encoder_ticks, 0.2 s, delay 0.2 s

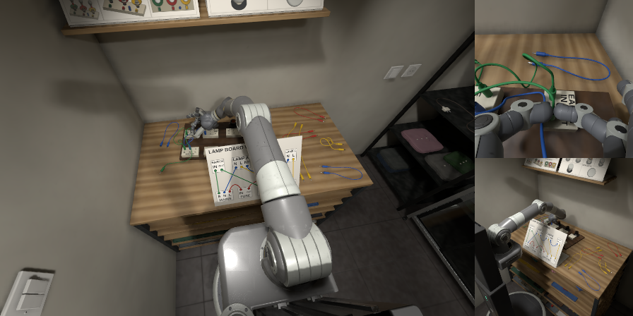R joints -3 78 5 51 43 70 -47, 801 285 74, 10 81 -57, 99 -12 0, 0, tips 0 -14 157, 30 95 176, 0 10 160, -30 95 176. Torso joints 838. Base. Head -9 55. Camera 10 144 877, 57 -9 -82, -16 -99 0
2018,2935,2102,2626,2534,2839,1512,0,0,-14,157,30,95,176,0,10,160,-30,95,176,838,0,0,2048,1942,2675

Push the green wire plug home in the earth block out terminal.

2037,2876,2091,2684,2512,2853,1509,74,0,-54,176,30,120,161,0,46,176,-30,124,157,838,0,0,2048,1942,2675
